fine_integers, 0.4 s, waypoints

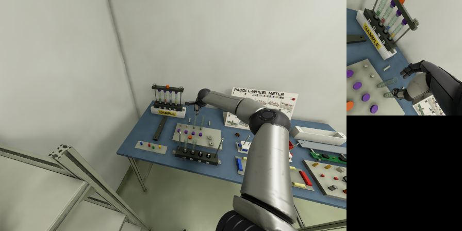R 609 -416 1041, -1 0 -100, 88 -48 -1, 37, tips 13 15 104, 20 64 106, 5 64 106, -8 34 55. Base. Head -24 40. Camera 129 -37 1507, 70 -31 -64, -41 -91 0
60925,-41594,104064,-26929,-16029,162,3670,1252,1459,10409,1951,6418,10554,541,6359,10572,-832,3403,5540,0,0,0,-4199,6956

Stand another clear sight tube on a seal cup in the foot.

62528,-42859,101102,-26882,-16267,48,3652,1246,1459,10404,1950,6435,10555,544,6365,10575,-834,3419,5486,5,12,3,-4199,6947
